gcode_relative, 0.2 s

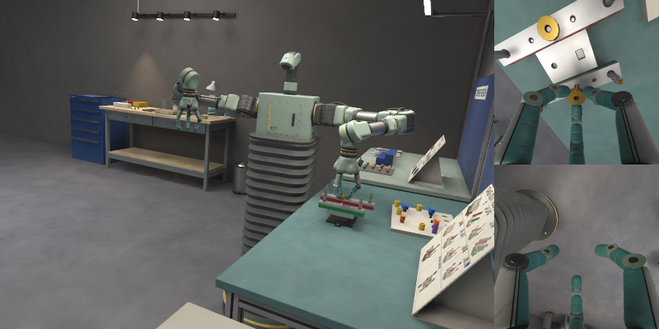R 283 -421 270, 0 0 -100, 1 -100 0, 63, tips 0 -39 147, 34 20 147, -34 20 147. L 455 353 121, -1 0 -100, -2 100 0, 25, tips 0 20 146, 18 -10 146, -18 -10 146. Base. Camera 1818 453 513, -92 -33 -23, -36 93 7

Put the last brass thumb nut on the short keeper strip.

T1 G91 G1 X0.0 Y0.0 Z0.0 A0.0 B0.0 C0.0 S62.3
T2 G91 G1 X-0.5 Y-0.2 Z-0.2 A0.0 B0.0 C0.0 S9.5
